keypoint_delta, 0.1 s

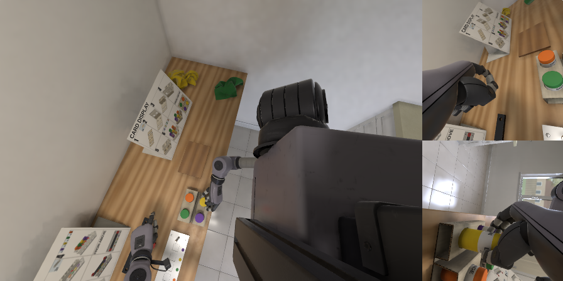R -28 845 -16, -69 64 -34, 45 0 -90, 35, tips 15 22 124, 23 71 125, 5 72 125, -12 43 56, -28 40 51. L -242 756 -128, -9 100 1, 28 3 -96, 0, tips 33 -78 95, 26 -110 121, 5 -40 64, -11 -37 59, -27 -36 54. Base. Camera 1813, 0 94 34, 100 0 0

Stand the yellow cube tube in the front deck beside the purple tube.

R499512501507500487494500513t502524493i499487497m500488496r500500500l500500500 L500500500i500500500m500500500r500500500l500500500 B500500500
